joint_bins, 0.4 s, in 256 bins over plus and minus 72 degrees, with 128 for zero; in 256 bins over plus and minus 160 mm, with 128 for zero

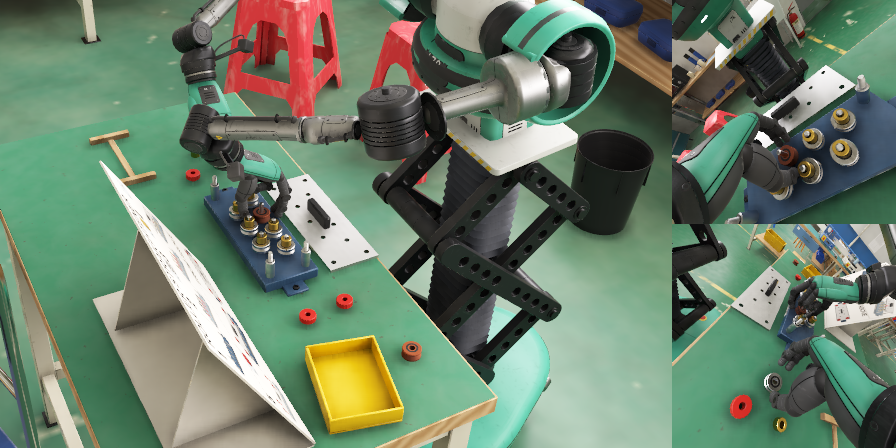R joints 75 71 -85 102 115 -57 -67, 440 -237 38, 0 0 -100, 9 100 0, 41, tips 15 19 124, 24 75 125, 6 76 125, -10 40 66, -22 39 59. L joints 91 0 -106 51 123 -97 -130, 448 -25 36, 0 0 -100, 100 0 0, 41, tips 15 -18 124, 24 -75 126, 7 -75 125, -10 -40 66, -21 -39 60. Torso joints 244. Base. Camera 997 1161 1053, -40 -67 -62, -88 48 5

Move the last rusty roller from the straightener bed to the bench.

124 126 127 125 127 131 125 118 128 128 128 128 128 128 128 128 128 128 128 128 128 128 128 128 128 128 128 128 128 128 110 128 128 128 128 128 128 128 128 128 128 128 128 128 128 128 128 128 128 128
